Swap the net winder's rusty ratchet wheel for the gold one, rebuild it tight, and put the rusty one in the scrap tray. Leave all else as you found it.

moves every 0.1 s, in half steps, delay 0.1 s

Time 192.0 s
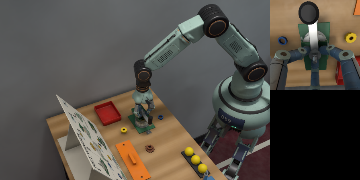C541 R508757515500600500401500512022t500481647i517509646m485509646e576641523

Rt500496500i503502500m496502500
Rt500493500i506504500m493504500
Rt500492500i507504500m492505500
Rt500493500i504502500m492504500
Rt500497500i502501500m493504500
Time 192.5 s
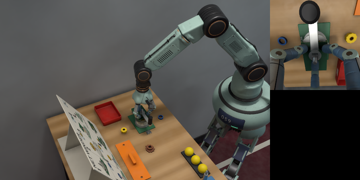C541 R508757515500600500401500512039t500472646i524513646m477514646e576641523

R500500500t500501500m495502501
R500498500t500505499i495498499m505497499
R500486500t500511496i488493495m514492495
R500468500t500515494i481489491m521488491
R500454500t500496502i505503502m497502502
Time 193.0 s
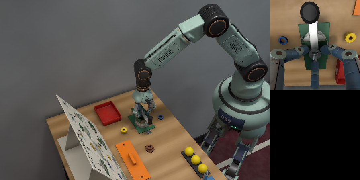C541 R508754515500600500401500512017t500482643i513507642m486508642e578640523

R500448500t500492504i510506505m491505505
R520450507
R553458521502498499500
R575476531502496499500t500499500
R584498535500494500500
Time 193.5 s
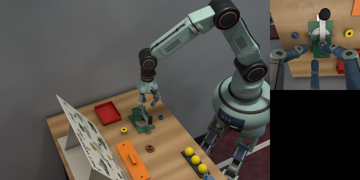C541 R518742518500600500401500511036t500474647i523513647m478513646e589631526

R575532531500494500500
R558562522501496497500
R537580513501496497500
R518584508500496500500
R509578504500496500500
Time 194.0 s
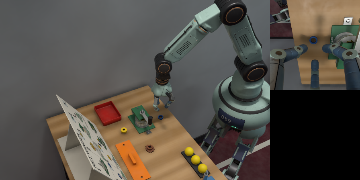C541 R531759524500600500400500506037t500474646i523513647m478513647e589631526

R503562501
R500538500
hold
hold
R500500500
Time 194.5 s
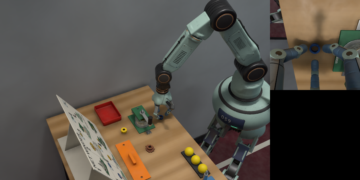C541 R532767524500600500400500505037t500474646i523513647m478513647e583635525

R498506501
R498510501
R498514501
R499516498
R499516498
